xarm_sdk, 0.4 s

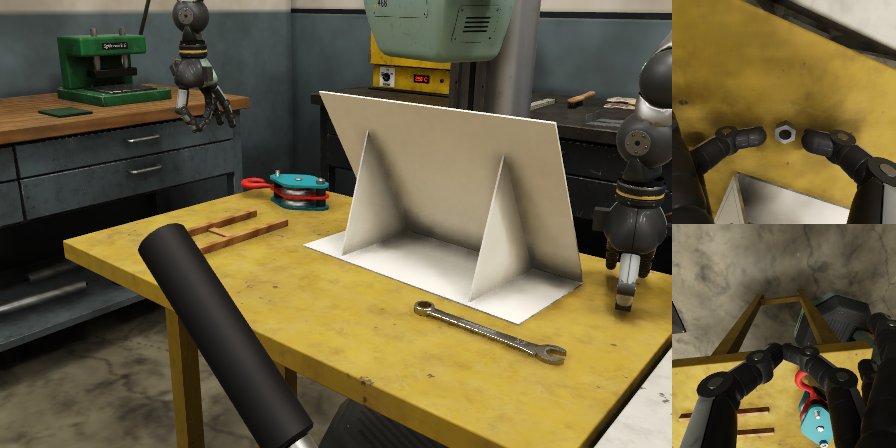R 461 -297 1004, 0 0 -100, -94 -33 1, 0, tips 0 -8 144, 23 78 145, 0 3 146, -23 77 145. L 109 579 866, -2 -1 -100, 79 61 -3, 28, tips 0 24 129, 23 -98 133, 0 -22 131, -23 -103 129. Base. Camera 864 1139 1263, -44 -84 -32, -89 46 0
right.set_servo_cartesian([461.0, -296.6, 1004.0, 179.7, 0.0, -70.8])
right.set_gripper_position(0)
right.move_thumb(0.0, -8.2, 144.2)
right.move_index(23.0, 77.7, 144.8)
right.move_middle(0.0, 3.1, 145.7)
right.move_ring(-23.0, 77.2, 145.5)
left.set_servo_cartesian([108.6, 579.4, 865.6, -178.4, -0.3, 127.8])
left.set_gripper_position(188)
left.move_thumb(0.0, 23.6, 129.1)
left.move_index(23.0, -98.3, 133.0)
left.move_middle(0.0, -21.9, 130.9)
left.move_ring(-23.0, -102.7, 128.8)
base.move(0.0, 0.0, 0.0)

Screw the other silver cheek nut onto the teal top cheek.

right.set_servo_cartesian([461.1, -296.6, 1003.9, 179.7, 0.1, -70.8])
right.set_gripper_position(1)
right.move_thumb(0.0, 9.2, 134.6)
right.move_index(23.0, 78.1, 144.8)
right.move_middle(0.0, -23.6, 128.9)
left.set_servo_cartesian([109.1, 579.5, 859.5, -178.5, -0.2, 127.8])
left.set_gripper_position(184)
left.move_thumb(0.0, 23.5, 129.1)
left.move_index(23.0, -101.6, 129.6)
left.move_middle(0.0, -21.6, 130.8)
left.move_ring(-23.0, -102.7, 128.7)
